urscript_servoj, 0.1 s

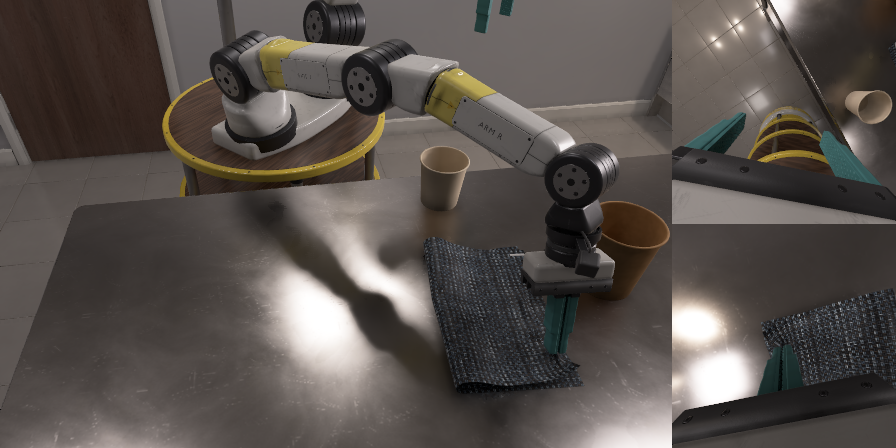R joints 5 68 -10 30 -12 67 43, 858 -326 928, 20 -23 -95, -75 -66 0, 2. L joints -19 3 -12 98 -9 80 8, 490 161 1195, 0 0 -100, 0 -100 0, 110. Camera 892 -911 1577, -46 61 -65, 80 60 -1
servoj([0.0910, 1.1882, -0.1689, 0.5271, -0.2142, 1.1716, 0.7574]) # right
rq_move(251) # right
servoj([-0.3257, 0.0542, -0.2088, 1.7149, -0.1513, 1.3929, 0.1452]) # left
rq_move(0) # left

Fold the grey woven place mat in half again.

servoj([0.0880, 1.1960, -0.1736, 0.5340, -0.2178, 1.1538, 0.7647]) # right
rq_move(176) # right
